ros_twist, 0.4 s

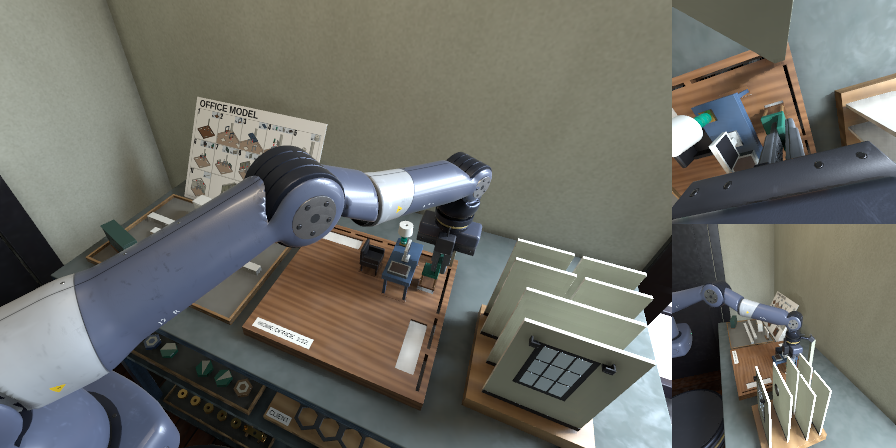R 622 -389 104, 0 0 -100, -4 -100 0, 7. Base. Camera 56 -373 660, 71 28 -65, 37 -93 1

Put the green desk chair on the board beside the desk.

twist: {linear: {x: 0.004, y: 0.002, z: -0.017}, angular: {x: 0.00, y: 0.00, z: 0.01}}
gripper: {position: 0.005}
cmd_vel: {linear: {x: 0.000, y: 0.000}, angular: {z: 0.000}}
